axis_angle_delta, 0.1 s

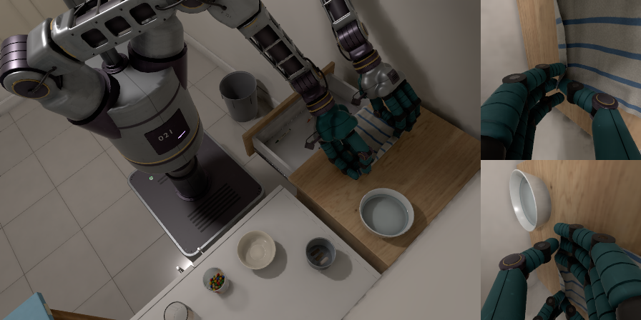R 686 396 196, 72 1 -69, -69 0 -72, 0, tips 0 -19 232, 37 -1 232, 0 9 236, -37 -2 232. L 681 614 199, 72 0 -69, -69 1 -72, 0, tips 0 9 230, 37 -4 232, 0 -18 237, -37 -4 232. Camera 924 -135 1220, -46 22 -86, 65 74 -15

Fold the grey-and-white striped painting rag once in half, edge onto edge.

right position: 0.4 -0.1 0.0; thumb: 0.0 1.3 -0.6; index: 0.0 0.0 0.0; middle: 0.0 -1.1 -0.4; ring: 0.0 0.0 0.0
left position: 0.5 0.0 0.0; gripper: 0.0; thumb: 0.0 -0.8 -0.3; index: 0.0 0.0 0.0; middle: 0.0 1.4 -0.5; ring: 0.0 0.0 0.0
